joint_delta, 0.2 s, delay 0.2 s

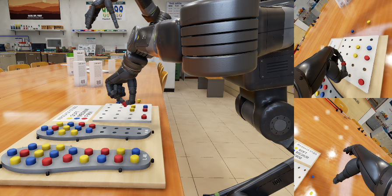R joints 112 27 -64 86 -113 102 -129, 583 -118 323, 0 0 -100, 100 0 0, 96, tips 15 -12 123, 21 106 124, 4 106 125, -13 107 122, -28 104 102. L joints 89 53 -85 123 64 -59 33, 459 113 53, 0 0 -100, -74 67 0, 4, tips 18 -33 106, 18 -60 109, 7 -45 63, -10 -43 56, -22 -42 51. Torso joints 181. Camera 346 770 230, 6 -97 -22, -100 -6 1

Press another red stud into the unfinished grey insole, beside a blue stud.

R500500500499500500500500 L494611519410718560148496t500493497i502508495m500500500r500500500l501501501
